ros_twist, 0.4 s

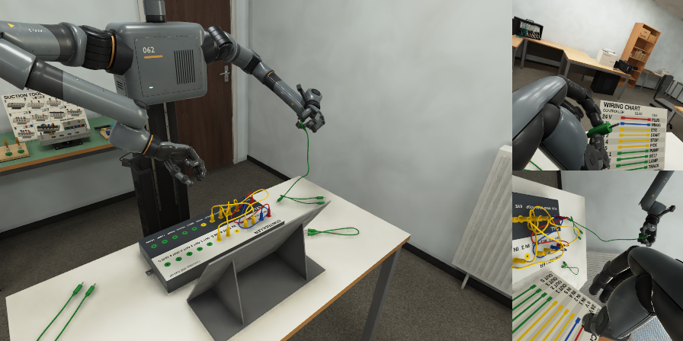R 384 -81 319, 70 25 -67, -33 94 0, 25, tips 17 26 124, 25 67 125, 6 67 125, -13 40 67. L 375 387 372, 9 -87 -49, -99 -1 -17, 1, tips 17 -33 107, 25 -56 108, 6 -44 66, -13 -42 58. Base. Camera 1104 -448 763, -68 57 -46, 63 77 2

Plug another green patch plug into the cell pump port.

right_twist: {linear: {x: 0.000, y: 0.000, z: 0.000}, angular: {x: 0.00, y: 0.00, z: 0.00}}
right_gripper: {position: 0.025}
right_thumb: {thumb_x: 0.000, thumb_y: 0.000, thumb_z: 0.000}
right_index: {index_x: 0.000, index_y: 0.000, index_z: 0.000}
right_middle: {middle_x: 0.000, middle_y: 0.000, middle_z: 0.000}
right_ring: {ring_x: 0.000, ring_y: 0.000, ring_z: 0.000}
left_twist: {linear: {x: 0.034, y: -0.025, z: 0.079}, angular: {x: -0.02, y: -0.01, z: -0.15}}
left_gripper: {position: 0.000}
left_thumb: {thumb_x: 0.004, thumb_y: -0.004, thumb_z: 0.000}
left_index: {index_x: 0.000, index_y: 0.000, index_z: 0.000}
left_middle: {middle_x: 0.000, middle_y: 0.000, middle_z: 0.000}
left_ring: {ring_x: 0.000, ring_y: 0.000, ring_z: 0.000}
cmd_vel: {linear: {x: 0.000, y: 0.000}, angular: {z: 0.000}}
